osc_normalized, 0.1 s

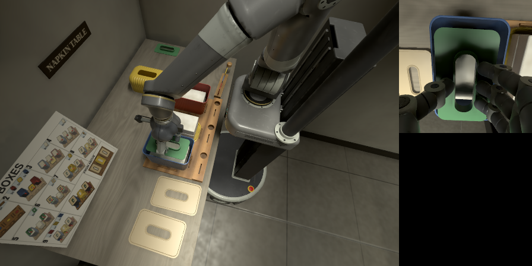R 366 272 177, 0 1 -100, 1 -100 -1, 32, tips 0 -29 176, 30 26 178, 0 26 178, -30 25 178. Base. Camera 204 553 836, 7 -48 -88, -96 -26 7

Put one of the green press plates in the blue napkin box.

[-0.004, -0.002, -0.048, 0.000, 0.000, 0.000, 0.78, 0.000, 0.000, 0.000, 0.000, 0.000, 0.000, 0.000, 0.000, 0.000, 0.000, 0.000, 0.000, 0.000, 0.000, 0.000]
